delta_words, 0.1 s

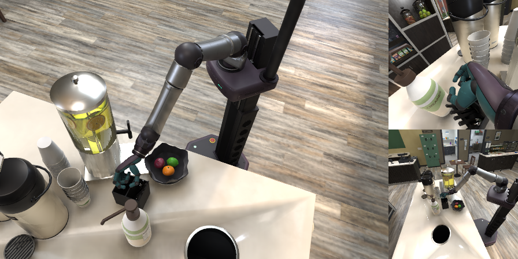R -187 1078 482, 16 56 -82, -98 2 -18, 5, tips 17 32 106, 18 61 108, 6 43 74, -10 40 66, -21 39 60. Camera 1282, 6 81 59, 100 -7 0

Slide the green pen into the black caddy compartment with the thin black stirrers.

R up 37 away 1 tipaway 0 open 1t500500500i500500500m500500500r500500500l500500500
